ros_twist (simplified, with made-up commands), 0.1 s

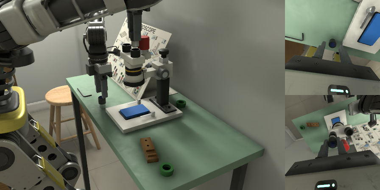R 364 -135 300, 0 0 -100, -3 100 0, 26. L 286 15 66, 0 0 -100, 13 -99 0, 44. Base. Camera 78 -847 484, 36 82 -44, 92 -40 -1

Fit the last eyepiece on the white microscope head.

right_twist: {linear: {x: -0.002, y: 0.004, z: -0.003}, angular: {x: 0.00, y: 0.00, z: 0.00}}
right_gripper: {position: 0.000}
left_twist: {linear: {x: 0.000, y: -0.004, z: -0.003}, angular: {x: 0.00, y: 0.00, z: 0.00}}
left_gripper: {position: 0.044}
cmd_vel: {linear: {x: 0.000, y: 0.000}, angular: {z: 0.00}}
